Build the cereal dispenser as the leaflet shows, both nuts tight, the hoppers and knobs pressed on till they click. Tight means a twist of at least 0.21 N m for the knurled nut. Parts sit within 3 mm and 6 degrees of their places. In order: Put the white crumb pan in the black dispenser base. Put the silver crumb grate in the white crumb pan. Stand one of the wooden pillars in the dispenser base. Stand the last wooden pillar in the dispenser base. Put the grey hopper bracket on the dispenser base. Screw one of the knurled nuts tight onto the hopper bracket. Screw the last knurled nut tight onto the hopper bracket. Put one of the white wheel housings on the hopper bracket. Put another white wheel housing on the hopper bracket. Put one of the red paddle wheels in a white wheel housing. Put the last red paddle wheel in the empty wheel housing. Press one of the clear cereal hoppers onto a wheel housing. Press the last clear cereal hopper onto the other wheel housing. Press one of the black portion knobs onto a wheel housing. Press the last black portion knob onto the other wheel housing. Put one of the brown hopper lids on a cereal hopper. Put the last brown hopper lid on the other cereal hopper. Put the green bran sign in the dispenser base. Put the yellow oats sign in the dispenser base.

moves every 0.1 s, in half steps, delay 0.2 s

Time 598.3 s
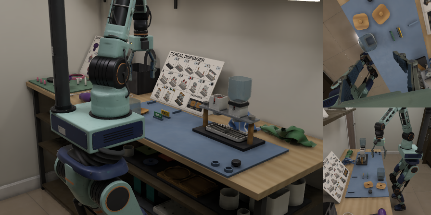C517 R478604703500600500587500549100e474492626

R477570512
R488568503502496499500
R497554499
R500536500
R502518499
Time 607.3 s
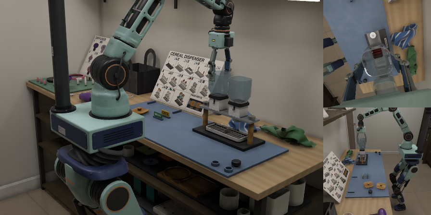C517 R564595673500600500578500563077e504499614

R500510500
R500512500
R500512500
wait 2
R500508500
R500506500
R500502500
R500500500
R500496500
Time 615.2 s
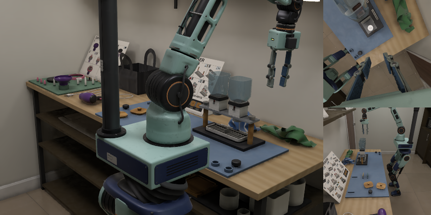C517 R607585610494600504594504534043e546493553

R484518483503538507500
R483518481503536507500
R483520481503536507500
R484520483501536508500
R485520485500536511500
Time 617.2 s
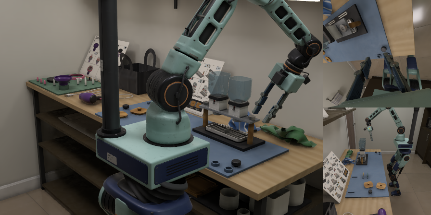C517 R592611592459589519548539422043e554497550

R490530487494530522500
R489530489492526523500
R489530489491526525500
R490530491491524525500
R488530492493522525500
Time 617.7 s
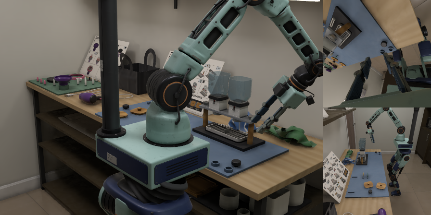C517 R589618589447580526516540410043e563503550

R489530494492522527500
R490530496491522530500
R492532497491518530500
R491534499493518529500
R489534500491518532500
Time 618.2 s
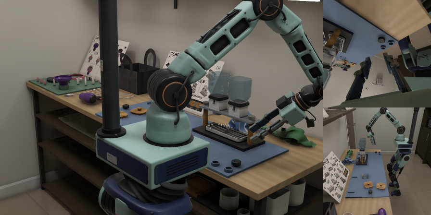C517 R586627587434567532487532406043e573513551

R487532501491518532500
R487532501491518532500
R488534498491518532500
R490532498493516531500
R489534500493516531500
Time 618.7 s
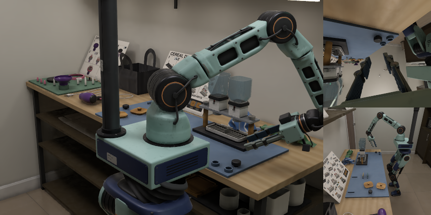C517 R583635587422549540464517408043e585529551

R489538505494514526500
R490542506495510519500
R489540505497504514500
R493532503499502509500
R496518502
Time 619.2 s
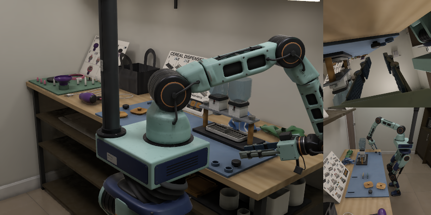C517 R580646588417532547451501413043e592547549

hold
hold
R500500500
R498502501
R491508504
R483516505
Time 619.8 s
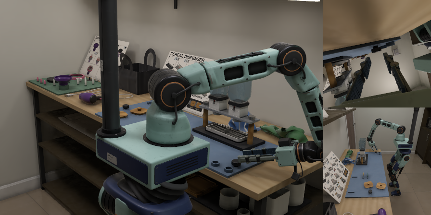C517 R579649588417529547451500413043e594553549

R481520506498502501500
R483520507
R485516506500500500500
R487512505
R490510506
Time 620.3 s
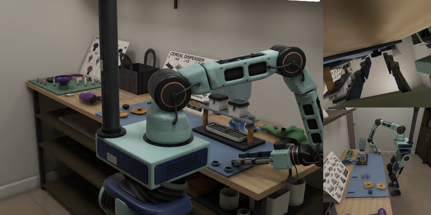C517 R576653589417529548450499413043e594554550

R490508506
R493506503
R498502501
hold
hold
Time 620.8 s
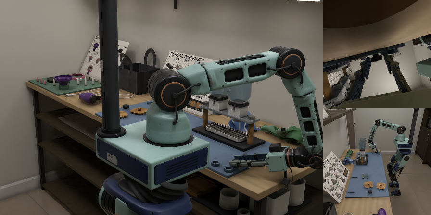C517 R573656591417529547450499413043e594555551

R500500500500500500460
R500500500500500500460
R500500500500500500460
R500500500500500500462
hold
hold
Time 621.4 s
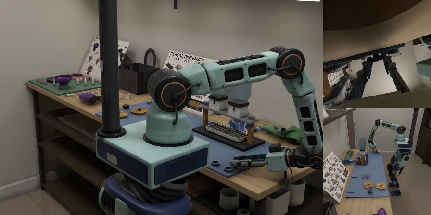C517 R573656591417529547450499413033e594556551

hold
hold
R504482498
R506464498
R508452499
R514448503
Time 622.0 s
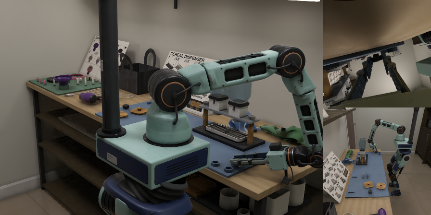C517 R573653591417529548450499413032e594554551

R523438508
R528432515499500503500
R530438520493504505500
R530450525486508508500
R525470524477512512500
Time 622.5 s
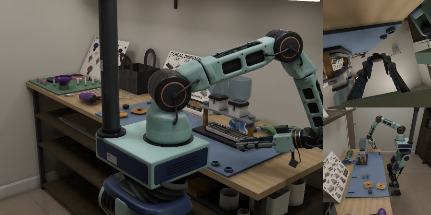C517 R578637593417530547450498414032e591543551

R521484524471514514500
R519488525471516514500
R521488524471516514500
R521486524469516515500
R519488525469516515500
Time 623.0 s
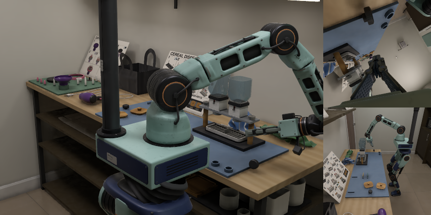C517 R585630599420533550442472424000e588539554

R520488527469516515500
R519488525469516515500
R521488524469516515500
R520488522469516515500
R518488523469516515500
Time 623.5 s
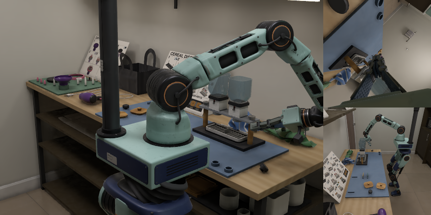C517 R590627606422537551438444445000e586537559

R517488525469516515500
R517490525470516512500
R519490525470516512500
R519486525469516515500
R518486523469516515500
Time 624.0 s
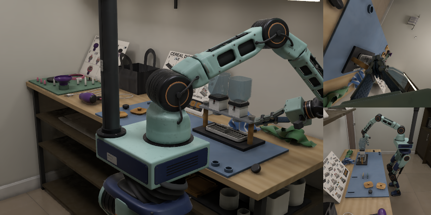C517 R595624613425542551440424474000e584536564

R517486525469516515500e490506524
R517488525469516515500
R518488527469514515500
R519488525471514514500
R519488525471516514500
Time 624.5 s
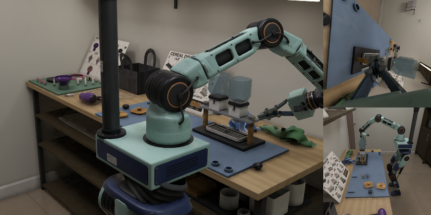C517 R600620619426546549450414506000e581537569

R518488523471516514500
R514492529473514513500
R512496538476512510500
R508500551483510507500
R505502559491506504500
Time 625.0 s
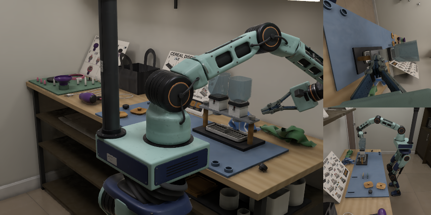C517 R604617627426550545463414535000e581541573

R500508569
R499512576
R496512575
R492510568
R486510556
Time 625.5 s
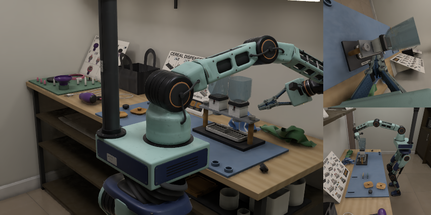C517 R605619645426551544467416542000e581552579

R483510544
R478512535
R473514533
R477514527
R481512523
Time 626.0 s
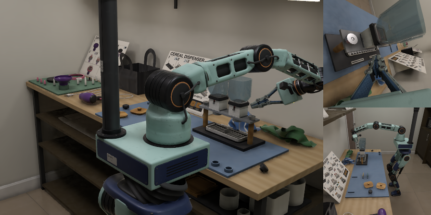C517 R600622657426551545467416542000e580559584

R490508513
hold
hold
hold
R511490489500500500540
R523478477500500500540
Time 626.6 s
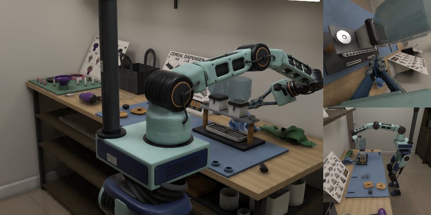C517 R597624661427551545467415542000e578559586

R534472467500500500540
R536472457500500500537
R529476440
R519482425
R512486415e502448478
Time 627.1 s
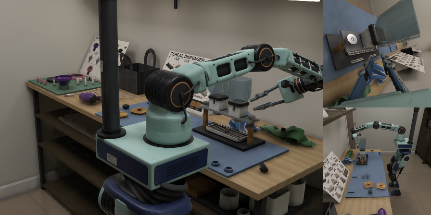C517 R603619655427551545467416542035e581558582

R508488414499496498500
R504492427500490494500
R502498441502484488500
R498504458504478483500
R493506468502472480500
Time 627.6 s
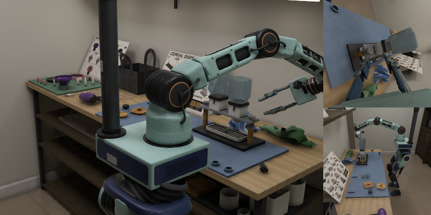C517 R607615634427552544464416541045e581545576

R492506475503470477500
R491508478503470477500
R490508476503470477500
R492506475503470477500
R495506476505470476500
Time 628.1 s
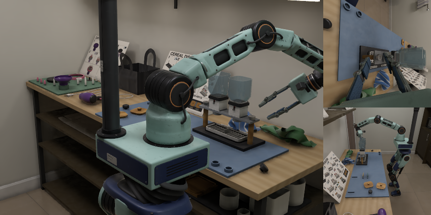C517 R605617625429565529441424526045e577539577

R495506476505470474500
R492506475503472475500
R494506474503472477500
R495506476503470477500
R495506478503470477500
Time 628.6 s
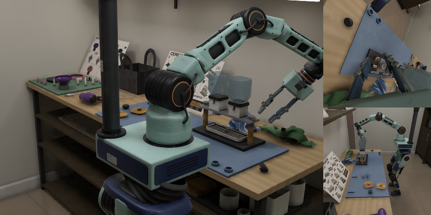C517 R603618618440578514421439504045e570529580

R493506477505470474500
R493506477505472476500
R495506476503472477500
R495506476503470475500
R495506476503470475500e452458498
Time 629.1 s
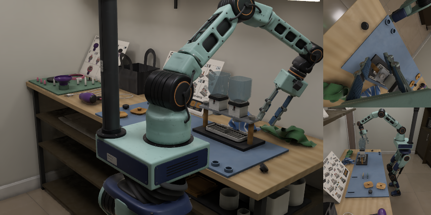C517 R602620612456590504412458478045e559518580

R495504476503472477500
R495506478503472477500
R495504478503472477500
R492504480503472477500
R491506478503470477500
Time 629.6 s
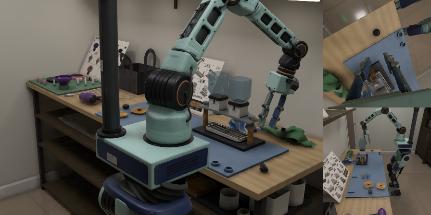C517 R601622605477597499414479453045e548507578

R491510478502470478500
R489512479500472478500
R487516479497472477500
R485518480495470478500
R482520482493470479500
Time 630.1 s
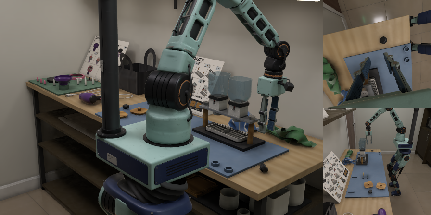C517 R598624599498600498428497431045e538498573

R480522482492470480500
R480524482489472479500
R478528483489472479500
R479528485490472480500
R480528482489470479500
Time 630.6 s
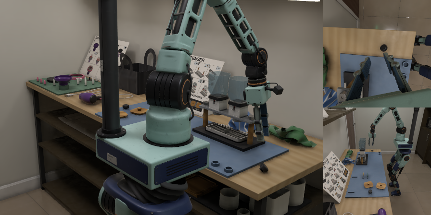C517 R594630594520598494451505413045e529495572

R480528482489470479500
R478526483492472480500
R478526483492472480500
R481526486490474480500
R494528490492480486500
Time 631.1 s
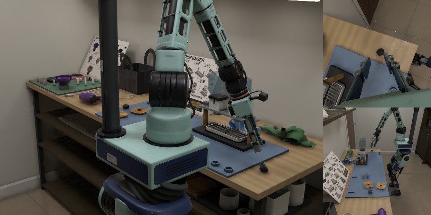C517 R588638589540592494477504403045e516498582

R506532493496488491500
R514534496
R514530498
R510518498
R504506498
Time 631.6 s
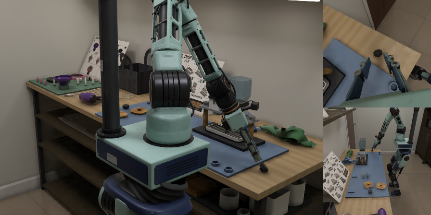C517 R587646587551586497493501400045e507510596

hold
hold
R508508499
R516516496498500501500
R519520494
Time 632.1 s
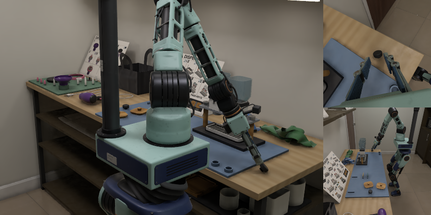C517 R588648587551586497493501400045e510512598

R518518497
R512516497
R507512497
R508512499
R508512499
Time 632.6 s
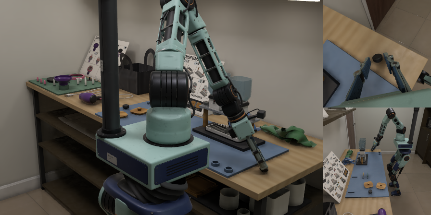C517 R593653586550586496493500400045e515516601

R506512500
R504510500
R503506501500502500500
hold
R500500500
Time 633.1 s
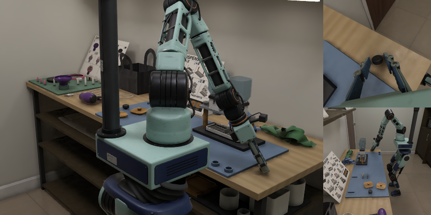C517 R594656586550586496493500400045e518519603

hold
R499500498500500500486
hold
R500500500
hold
hold
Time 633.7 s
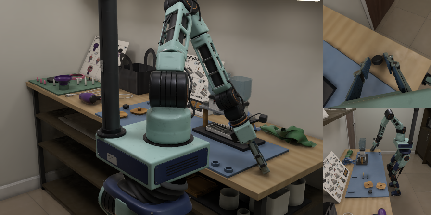C517 R594656586550586496492500400045e518519603

hold
hold
hold
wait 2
R500494500
R500488500
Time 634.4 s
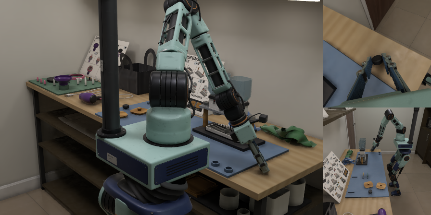C517 R594656586550586496492500400033e518519603

R500486500
R502488499
hold
R500498500
hold
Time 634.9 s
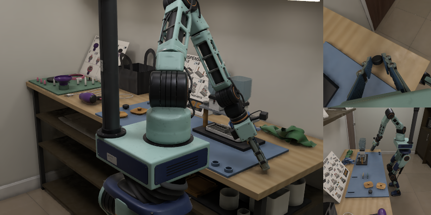C517 R595653586550586496492500400033e518517601

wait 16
R502484504
R505464507
R506450510501498502500
R507446512502496504500
R509454516505494507500
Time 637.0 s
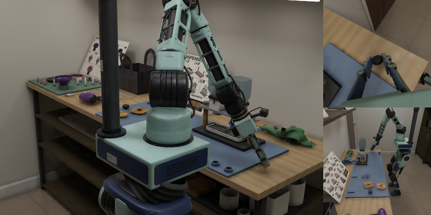C517 R595650586550586496492500400033e517513598

R508466518509490511500
R508480520511486515500
R508486520513482516500
R508488520512484514500
R508488518512486512500
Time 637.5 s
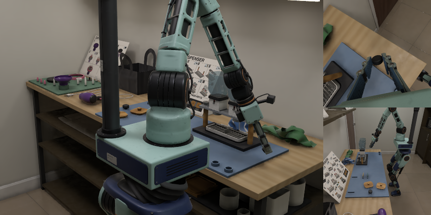C517 R597639591543590504499505400033e525499580

R504492516512486512500
R506492515512486512500
R506492515512488512500
R504490516512488512500
R504490516512486512500
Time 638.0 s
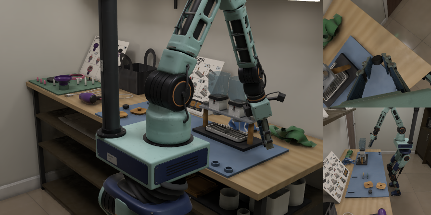C517 R599636595531593519512516402033e543494558

R505488517513484516500
R507486523517480519500e568532398
R511484526519480520500
R508484529520478522500
R508484529520478522500
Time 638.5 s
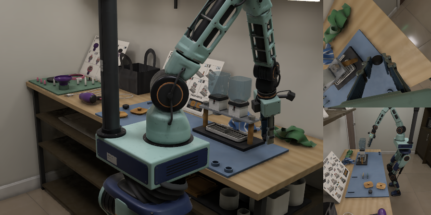C517 R600633600515594532522528407033e558497535

R509484527519478520500e559572424
R507484527519478520500
R506484526517480521500
R506484526517480521500
R506484526517478521500
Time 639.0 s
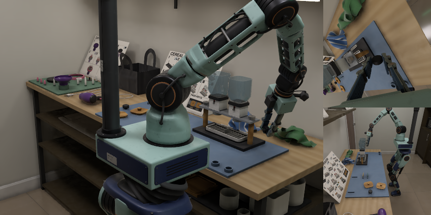C517 R602628608489587547533548419033e574514514

R506484526519478520500
R506484526518480518500
R506482526517480519500
R507482527517478521500
R508484525517478521500
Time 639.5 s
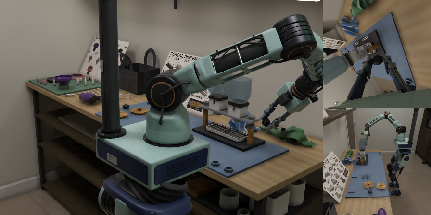C517 R604623614463574555537567435033e586533509

R508484525517480521500
R506482526517480519500
R506482526517478519500
R506484530517480519500
R505490539513484516500
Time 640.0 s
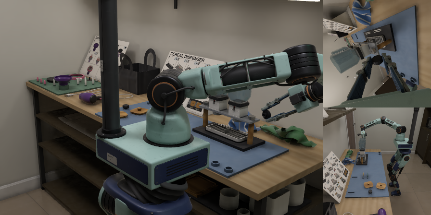C517 R606618621439556556534582454033e595552518

R502496551509490511500
R499502561507494506500
R499508565
R499512572
R498514572500500500500
